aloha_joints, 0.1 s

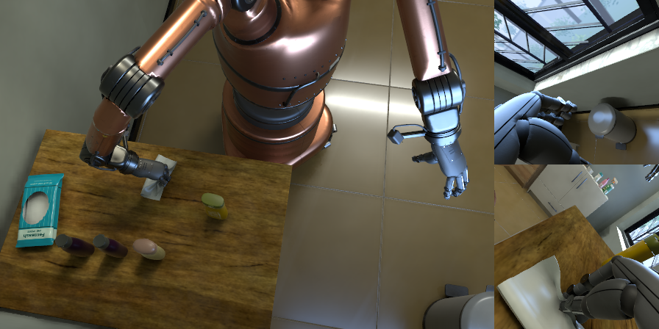R joints 65 65 -33 83 -112 -75 5, 158 -518 15, 12 12 -99, 73 66 17, 0, tips 13 36 105, 18 43 106, 3 39 106, -11 38 102. L joints -48 62 -39 79 -4 21 32, 606 -63 292, 0 0 -100, -100 0 0, 81, tips 13 10 103, 18 -89 104, 3 -89 105, -11 -90 102. Torso joints 194. Camera 628 -537 1131, -30 19 -93, 58 81 -2
[-0.842, 1.089, -0.673, 1.383, -0.063, 0.364, 0.552, 1.00, 0.013, 0.010, 0.103, 0.018, -0.089, 0.104, 0.003, -0.089, 0.105, -0.011, -0.090, 0.102, 1.138, 1.139, -0.580, 1.443, -1.955, -1.309, 0.084, 0.00, 0.013, 0.036, 0.105, 0.018, 0.043, 0.106, 0.003, 0.039, 0.106, -0.011, 0.038, 0.102, 0.194]

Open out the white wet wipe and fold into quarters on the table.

[-0.842, 1.089, -0.673, 1.383, -0.063, 0.364, 0.551, 1.00, 0.013, 0.010, 0.103, 0.018, -0.089, 0.104, 0.003, -0.089, 0.105, -0.011, -0.090, 0.102, 1.125, 1.126, -0.589, 1.464, -1.954, -1.290, 0.083, 0.00, 0.015, 0.057, 0.096, 0.016, 0.029, 0.099, 0.004, 0.032, 0.102, -0.011, 0.038, 0.102, 0.194]
